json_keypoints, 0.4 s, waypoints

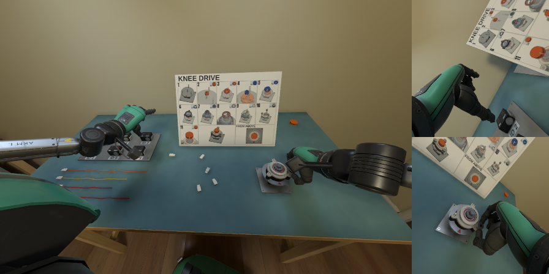R 447 -111 67, 3 1 -100, 96 28 3, 4, tips 18 32 107, 19 59 108, 7 44 68, -10 41 60, -22 40 54. L 459 436 132, 63 32 -70, -77 24 -59, 69, tips 15 12 123, 15 -101 125, 7 -43 75, -10 -40 66, -21 -39 60. Base. Head 22 36. Camera 136 33 451, 67 30 -68, 37 -93 -5
{"right": {"points": [443.2, -111.6, 187.1, 434.8, -114.3, 66.8, 458.2, -107.4, 67.5], "thumb": [17.9, 32.2, 106.5], "index": [18.8, 59.5, 107.8], "middle": [6.5, 43.7, 68.0], "ring": [-10.3, 41.4, 60.4], "little": [-21.9, 40.2, 54.5]}, "left": {"points": [383.5, 396.8, 216.2, 424.8, 446.1, 105.5, 493.9, 425.1, 157.9], "thumb": [15.2, 12.1, 123.0], "index": [15.0, -101.1, 125.1], "middle": [6.6, -43.3, 74.6], "ring": [-9.7, -40.1, 66.2], "little": [-21.2, -39.4, 60.0]}, "base": [0.0, 0.0, 0.000], "head": [0.384, 0.627]}

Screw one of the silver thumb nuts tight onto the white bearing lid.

{"right": {"points": [443.1, -111.3, 180.5, 435.9, -113.6, 60.2, 456.9, -107.4, 60.9], "thumb": [17.9, 33.1, 105.7], "index": [18.9, 56.7, 106.5], "middle": [6.5, 43.7, 67.7], "ring": [-10.4, 41.5, 60.0], "little": [-21.6, 40.2, 54.4]}, "left": {"points": [383.4, 396.7, 216.2, 424.6, 446.2, 105.4, 494.0, 425.0, 158.0], "thumb": [15.2, 12.4, 123.4], "index": [15.0, -105.2, 124.2], "middle": [6.6, -43.3, 74.7], "ring": [-9.7, -40.1, 65.5], "little": [-21.0, -39.4, 60.0]}, "base": [0.1, -0.1, 0.000]}
